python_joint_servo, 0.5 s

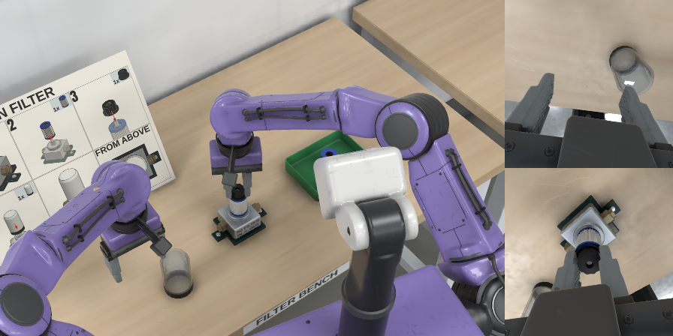R joints 130 -1 38 75 -9 -77 82, 553 -29 117, 0 -1 -100, -32 -95 0, 26. L joints 150 39 34 114 -29 -80 78, 450 207 143, 0 0 -100, 18 -98 0, 78. Torso joints 655. Base. Camera -369 321 1300, 61 -25 -75, -40 -92 -2
right.servo_j([2.276, -0.018, 0.664, 1.304, -0.156, -1.351, 1.423])
right.gripper.move(0.026)
left.servo_j([2.610, 0.683, 0.598, 1.993, -0.515, -1.400, 1.363])
left.gripper.move(0.078)
torso.move(0.655)
base.move(0.000, 0.000, 0.000)

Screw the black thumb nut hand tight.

right.servo_j([2.289, -0.039, 0.638, 1.300, -0.114, -1.344, 1.530])
right.gripper.move(0.000)
left.servo_j([2.611, 0.685, 0.597, 1.994, -0.515, -1.400, 1.362])
